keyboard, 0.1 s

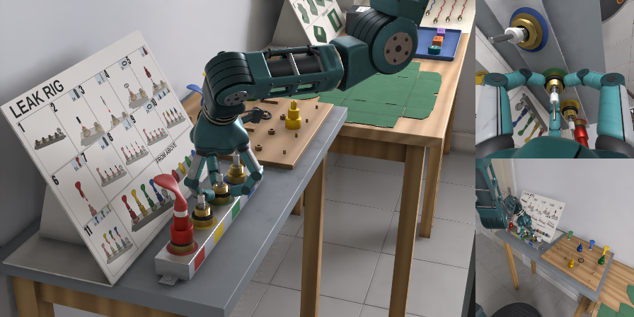R -33 577 1063, 0 100 0, 28 0 -96, 33, tips 0 -26 136, 21 12 137, -21 12 137. Base. Camera 605, 0 43 90, 100 0 0

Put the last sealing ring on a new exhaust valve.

> z10
